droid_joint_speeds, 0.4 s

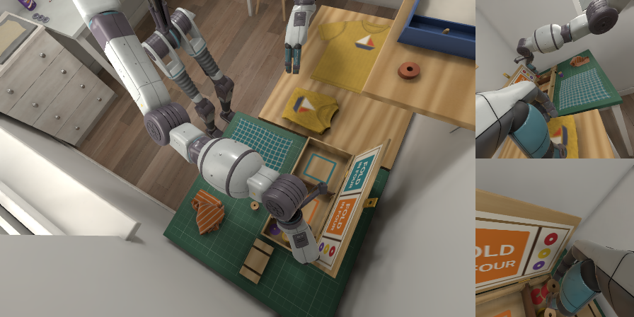R joints 65 22 -20 60 7 -75 42, 939 -404 911, -1 1 -100, 81 -59 -1, 11, tips 22 37 153, 23 81 154, 9 55 79. L joints 51 46 -40 125 64 -70 -3, 564 82 1003, 4 -7 -100, -50 86 -9, 56, tips 21 -20 153, 30 -96 155, 6 -96 154. Torso joints 525. Base. Camera 878 -437 1666, -34 16 -93, 76 62 -17

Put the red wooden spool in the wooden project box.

[0.02, -0.03, -0.01, -0.12, -0.02, 0.08, -0.01, 1.00, 0.000, 0.000, 0.000, 0.000, 0.000, 0.000, 0.000, 0.000, 0.000, 0.00, 0.00, 0.00, 0.00, 0.01, 0.00, -0.01, 0.53, 0.000, 0.000, 0.000, 0.000, 0.000, 0.000, 0.000, 0.000, 0.000, 0.000, 0.000, 0.000, 0.000]
